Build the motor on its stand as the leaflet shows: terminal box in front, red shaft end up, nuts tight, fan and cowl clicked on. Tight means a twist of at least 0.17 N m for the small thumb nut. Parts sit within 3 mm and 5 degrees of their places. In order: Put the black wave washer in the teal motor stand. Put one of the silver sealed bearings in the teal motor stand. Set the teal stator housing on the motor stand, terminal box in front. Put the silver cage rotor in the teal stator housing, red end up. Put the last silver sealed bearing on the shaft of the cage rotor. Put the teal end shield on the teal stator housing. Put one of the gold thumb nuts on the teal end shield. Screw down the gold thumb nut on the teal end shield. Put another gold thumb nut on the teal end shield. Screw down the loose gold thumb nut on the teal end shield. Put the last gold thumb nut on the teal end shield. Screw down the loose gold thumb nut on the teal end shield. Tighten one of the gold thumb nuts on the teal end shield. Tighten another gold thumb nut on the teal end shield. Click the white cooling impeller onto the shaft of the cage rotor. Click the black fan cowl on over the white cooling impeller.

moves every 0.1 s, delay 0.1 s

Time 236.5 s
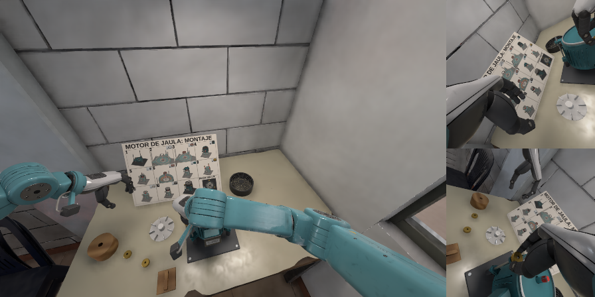C539 R472619305501600500431500573010t515529624i515563625m507543566e558595287 L413612321500600500461500408047t515484625i524422625m506421626e367561237

hold
Rm500501499
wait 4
Rt501506499i501494499m500500501
Rt500497500i500503500m500500502
Rt499495500i500505500m500500503
R500500500t495496500i505503500m500500503
Rt489501500i510500500
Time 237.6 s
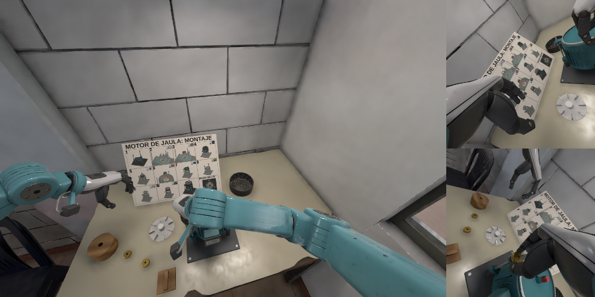C539 R472619305501600500431500573014t515526624i515566626m507544565e558595287 L413612321500600500461500408047t515484625i524422625m506421626e367561237

Rt486505500i514495500m500500502
Rt488507500i512493500
Rt495508500i504492500m500500502
Rt503510499i497491498
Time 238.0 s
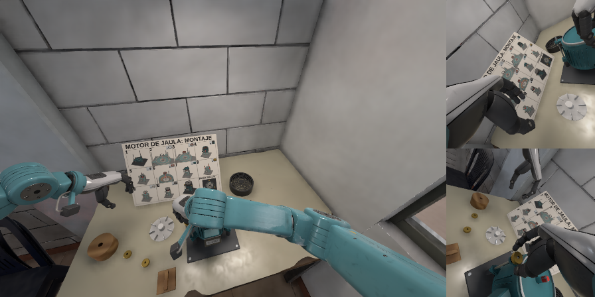C539 R472619305501600500431500573010t501529625i530563626m507544568e558595287 L413612321500600500461500408047t515484625i524422625m506421626e367561237

Rt508511499i494490497
Rt508506500i495493498
Rt508505500m500500501
Rt509505499i496495498
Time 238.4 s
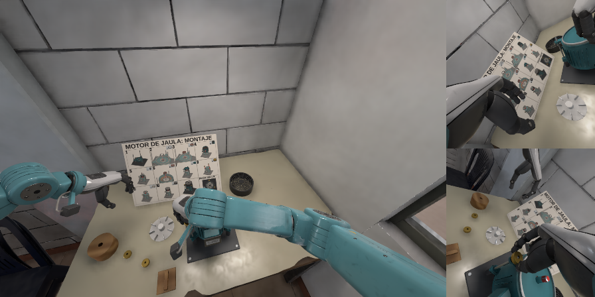C539 R472619305501600500431500573001t501535624i528558625m507544569e558595287 L413612321500600500461500408047t515484625i524422625m506421626e367561237

Rt509505499i495495498
Rt510505498i494495497
Rt510506498i494494497
Rt510507498i494493497
